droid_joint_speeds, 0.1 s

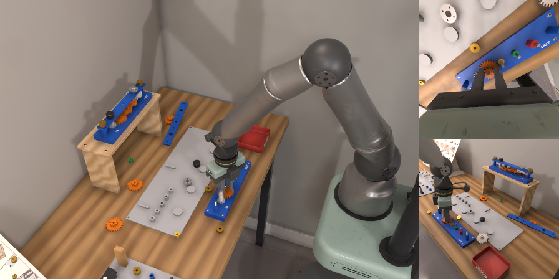R joints -40 27 -29 126 24 34 22, 430 100 37, -1 0 -100, -50 -87 0, 22. Torso joints 494. Camera 122 903 1025, 30 -67 -67, -92 -39 -2

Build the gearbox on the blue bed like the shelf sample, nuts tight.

[0.03, 0.04, 0.03, 0.01, 0.04, -0.04, -0.03, 1.00, 0.000]
